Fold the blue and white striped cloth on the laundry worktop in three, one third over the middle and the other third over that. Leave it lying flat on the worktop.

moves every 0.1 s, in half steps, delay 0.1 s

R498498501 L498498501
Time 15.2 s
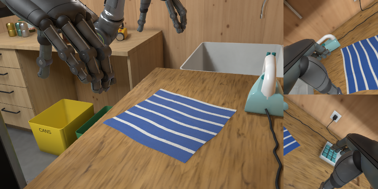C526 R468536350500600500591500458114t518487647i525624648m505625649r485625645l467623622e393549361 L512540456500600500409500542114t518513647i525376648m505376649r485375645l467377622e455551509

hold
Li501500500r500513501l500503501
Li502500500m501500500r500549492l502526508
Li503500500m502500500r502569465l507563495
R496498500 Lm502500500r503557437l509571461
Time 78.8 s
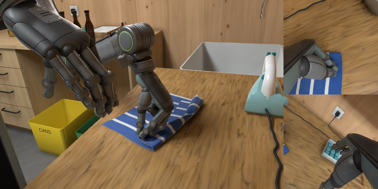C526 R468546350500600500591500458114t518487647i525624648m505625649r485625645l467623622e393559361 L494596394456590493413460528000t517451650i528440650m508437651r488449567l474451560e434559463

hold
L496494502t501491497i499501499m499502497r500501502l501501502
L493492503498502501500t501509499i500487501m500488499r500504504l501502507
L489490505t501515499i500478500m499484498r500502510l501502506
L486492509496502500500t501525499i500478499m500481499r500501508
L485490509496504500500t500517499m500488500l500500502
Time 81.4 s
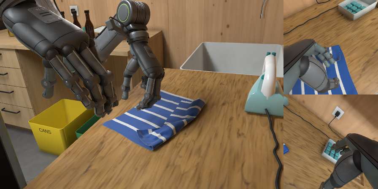C526 R468546350500600500591500458114t518487647i525624648m505625649r485625645l467623622e393559361 L492581414460591492427474563041t518474648i528415649m508415649r488452579l475454571e438568482

L589510587509530476500
L590512584510526478500
L590518584510524480500
L588524580511520482500
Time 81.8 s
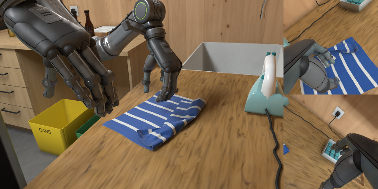C526 R468546350500600500591500458114t518487647i525624648m505625649r485625645l467623622e393559361 L507584428471596502435479573041t518474648i528415649m508415649r488452579l475454571e448565493

L578532574511518482500
L564540561511518482500
L544546541510514484500
L525550526510512489500
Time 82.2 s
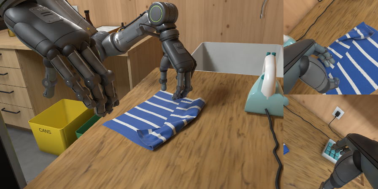C526 R468546350500600500591500458114t518487647i525624648m505625649r485625645l467623622e393559361 L519590438481598510441480578041t518474648i528415649m508415649r488452579l475454571e452563500

L510542513
L503532505
hold
hold
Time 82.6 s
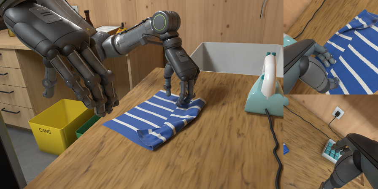C526 R468546350500600500591500458114t518487647i525624648m505625649r485625645l467623622e393559361 L521596440484598514442479579041t518474648i528415649m508415649r488452579l475454571e451564500

hold
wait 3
L497498499
L496498497
hold
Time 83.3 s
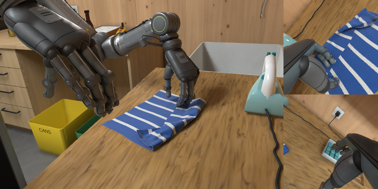C526 R468546350500600500591500458114t518487647i525624648m505625649r485625645l467623622e393559361 L521596440484598514442480579041t518474648i528415649m508415649r488452579l475454571e451564500

hold
hold
hold
L502498508500504500500
L503498516498510501500
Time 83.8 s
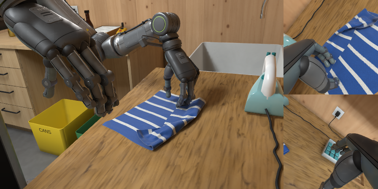C526 R468546350500600500591500458114t518487647i525624648m505625649r485625645l467623622e393559361 L521596440484598514443480579041t518474648i528415649m508415649r488452579l475454571e451564500

L504498522498512501500
L505498524496514502500
L502498519
hold
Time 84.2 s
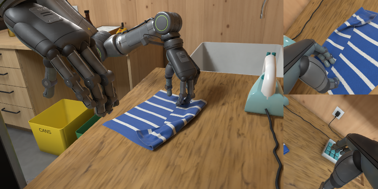C526 R468546350500600500591500458114t518487647i525624648m505625649r485625645l467623622e393559361 L522597443484598513449480583041t518474648i528415649m508415649r488452579l475454571e452563504

hold
hold
hold
L502498508500504500500
L507498515498508501500
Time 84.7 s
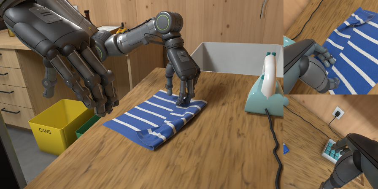C526 R468546350500600500591500458114t518487647i525624648m505625649r485625645l467623622e393559361 L522597443484598513449481584041t518474648i528415649m508415649r488452579l475454571e453563504

L509498520498510501500
L512498521498512501500
L510498522498512501500
L509498520498512501500
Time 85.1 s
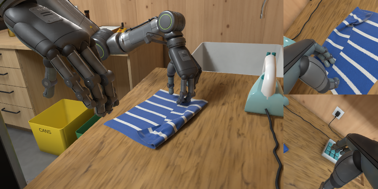C526 R468546350500600500591500458114t518487647i525624648m505625649r485625645l467623622e393559361 L524597446484598513454481587041t518474648i528415649m508415649r488452579l475454571e455561507

L507498515
hold
hold
hold
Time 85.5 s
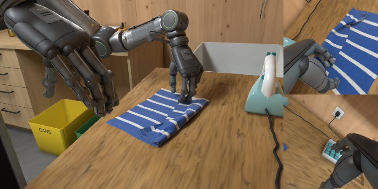C526 R468546350500600500591500458114t518487647i525624648m505625649r485625645l467623622e393559361 L525597448485598513458481589041t518474648i528415649m508415649r488452579l475454571e456560508

hold
L493480490502490499500
L487464477504480498500
L474460448504470498500
L461468426504460498500
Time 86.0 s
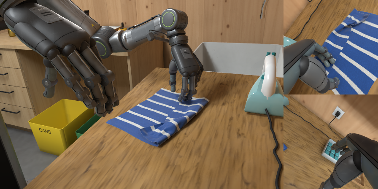C526 R468546350500600500591500458114t518487647i525624648m505625649r485625645l467623622e393559361 L524594446484598513453481586041t518474648i528415649m508415649r488452579l475454571e455561506

L451478404505454497500
L447486395505454497500
L450496397505456496500
L456506410505462496500
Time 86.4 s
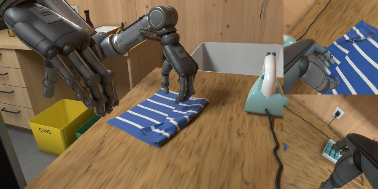C526 R468546350500600500591500458114t518487647i525624648m505625649r485625645l467623622e393559361 L517591432482598511433479571041t518474648i528415649m508415649r488452579l475454571e447564491

L466516432505468496500
L475522452505474496500
L485526472
L490524487
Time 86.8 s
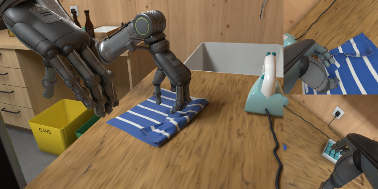C526 R468546350500600500591500458114t518487647i525624648m505625649r485625645l467623622e393559361 L512593420482598511421479558041t518474648i528415649m508415649r488452579l475454571e440565480

L491516504500500500500
L489506514498508501500
L487500519498512501500
L488498521498514501500
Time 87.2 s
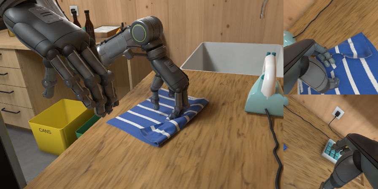C526 R468546350500600500591500458114t518487647i525624648m505625649r485625645l467623622e393559361 L511596421482598511421479558041t518474648i528415649m508415649r488452579l475454571e438567481

L491498518498510501500
hold
L496498506
hold
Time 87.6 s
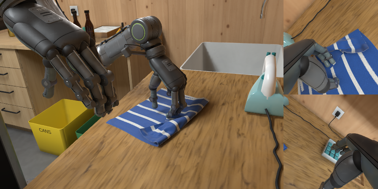C526 R468546350500600500591500458114t518487647i525624648m505625649r485625645l467623622e393559361 L510596423482598511424480562041t518474648i528415649m508415649r488452579l475454571e438568483

hold
hold
hold
L499500503
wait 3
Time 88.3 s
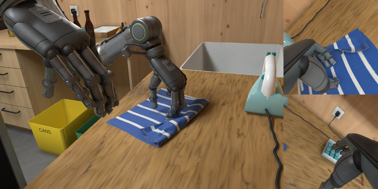C526 R468546350500600500591500458114t518487647i525624648m505625649r485625645l467623622e393559361 L510596423482598511425479562041t518474648i528415649m508415649r488452579l475454571e438568484

hold
L502492495502496499500
L506490489505490496500
L509490482505488496500
L511496482505486496500
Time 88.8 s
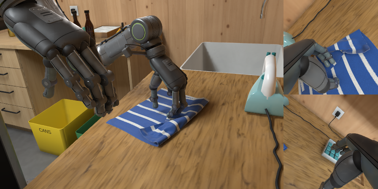C526 R468546350500600500591500458114t518487647i525624648m505625649r485625645l467623622e393559361 L511596422483598512422479559041t518474648i528415649m508415649r488452579l475454571e438567481

L508502485
L503506492
L498504505500502500500
L492502515498510501500
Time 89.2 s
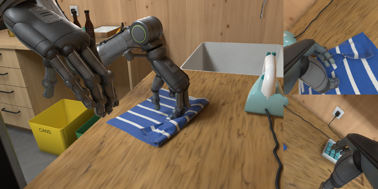C526 R468546350500600500591500458114t518487647i525624648m505625649r485625645l467623622e393559361 L512596420483598512420479556041t518474648i528415649m508415649r488452579l475454571e438566479

L488500521496514502500
L489498523496514502500
L491498518
hold
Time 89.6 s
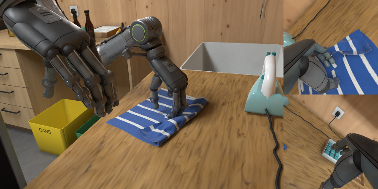C526 R468546350500600500591500458114t518487647i525624648m505625649r485625645l467623622e393559361 L510596423483598512424480562041t518474648i528415649m508415649r488452579l475454571e438568483

hold
hold
hold
L495498509500506500500
L495498518498510501500
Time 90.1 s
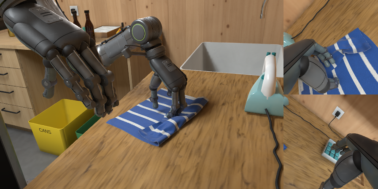C526 R468546350500600500591500458114t518487647i525624648m505625649r485625645l467623622e393559361 L510596423483598512425479563041t518474648i528415649m508415649r488452579l475454571e438568483

L493498523498512501500
L494498525496514502500
L492498526496514502500
L495498527496514502500
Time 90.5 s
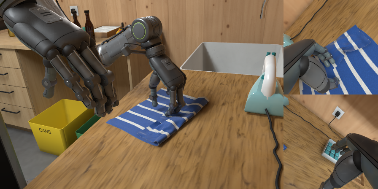C526 R468546350500600500591500458114t518487647i525624648m505625649r485625645l467623622e393559361 L509596427484598512430480568041t518474648i528415649m508415649r488452579l475454571e439569487

L496498520
hold
hold
hold
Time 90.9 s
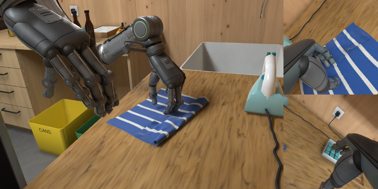C526 R468546350500600500591500458114t518487647i525624648m505625649r485625645l467623622e393559361 L509597429483598512433480571041t518474648i528415649m508415649r488452579l475454571e439570490

hold
L497476504500504500500t500502500i500497500m500497500
L497454508499510498500
L502444528496520495500i500498500
L504452551493532494500
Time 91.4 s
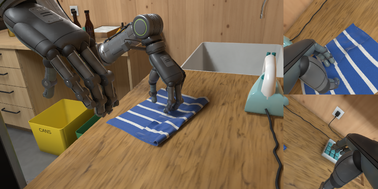C526 R468546350500600500591500458114t518487647i525624648m505625649r485625645l467623622e393559361 L509593430484598512435481573045t518475647i528413649m508413649r488452579l475454571e441569491

L509462577490538493500
L512472596489542494500
L514480602488544492500
L513486600486544493500
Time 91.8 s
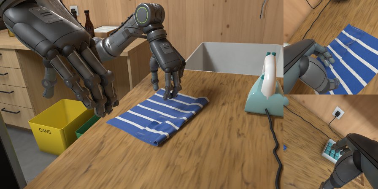C526 R468546350500600500591500458114t518487647i525624648m505625649r485625645l467623622e393559361 L511587441491599510451487586045t518476647i528412649m508412649r488452579l475454571e447568507

L512492596488544492500
L512492592488544492500
L511494590488544492500
L511496585489542494500
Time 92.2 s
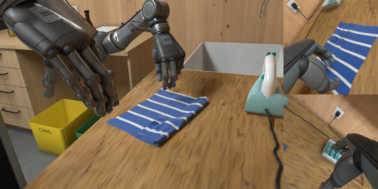C526 R468546350500600500591500458114t518487647i525624648m505625649r485625645l467623622e393559361 L514586456497600504473495596045t518476647i528412649m508412649r488452579l475454571e450566526

L508496560491530495500
L503498534495518498500
hold
hold
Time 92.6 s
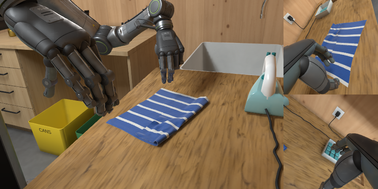C526 R468546350500600500591500458114t518487647i525624648m505625649r485625645l467623622e393559361 L515585466500600500489500599045t518476648i528412649m508412649r488452579l475454571e452563534

hold
hold
hold
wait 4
L488526499
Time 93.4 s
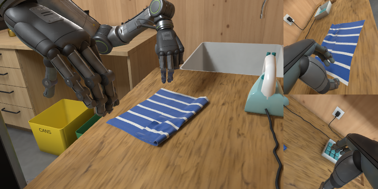C526 R468546350500600500591500458114t518487647i525624648m505625649r485625645l467623622e393559361 L515585466500600500490500599045t518476648i528412649m508412649r488452579l475454571e452563534

L482552499
L480564500
L485558500502498499500
L491546500
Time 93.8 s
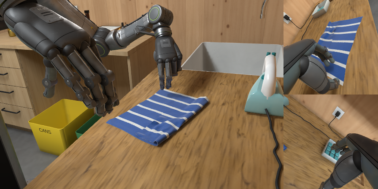C526 R468546350500600500591500458114t518487647i525624648m505625649r485625645l467623622e393559361 L513594466500600500489500599045t518476648i528412649m508412649r488452579l475454571e447567534

L495534498
L496520500500500500500
L497510499
hold
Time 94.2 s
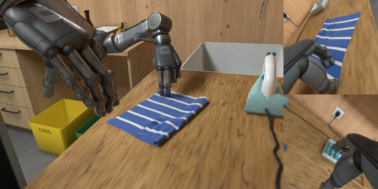C526 R468546350500600500591500458114t518487647i525624648m505625649r485625645l467623622e393559361 L513598465500600500489500599045t518476648i528413649m508413649r488452579l475454571e445569533

hold
Lt500500501
hold
Lt500499500i500501500m500501500
L497504499t500496500i500504500m500504500
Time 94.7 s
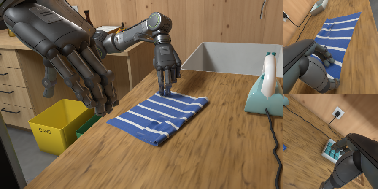C526 R468546350500600500591500458114t518487647i525624648m505625649r485625645l467623622e393559361 L513598465500600500489500599045t518476648i528413649m508413649r488452579l475454571e446569533

L498504496t500495500
L498504496i500504500m500504500
L497504495t500495500i500504500m500504500
L497504495t500495500i500504500m500504500
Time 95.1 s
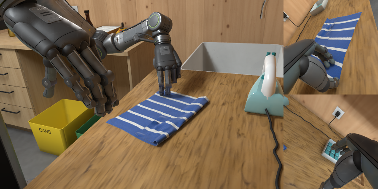C526 R468546350500600500591500458114t518487647i525624648m505625649r485625645l467623622e393559361 L513598465500600500489500599037t518473648i528417649m508418649r488452579l475454571e446569532

L497504495t500495500i500504500m500504500
L499504494t500494499i500504500m500504500
L499504494t500494499i500504500m500504500
L499504494t500494500i500504500m500504500
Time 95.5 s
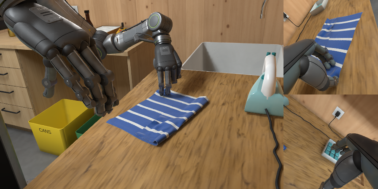C526 R468546350500600500591500458114t518487647i525624648m505625649r485625645l467623622e393559361 L513598464500600500489500599026t517467648i528422649m508423649r488452579l475454571e446569531

L498504496i500504500m500504500
Lt500497500i500504500m500504500
L497504499t500495500i500504500m500505500
Lt500494500i500504500m500505500
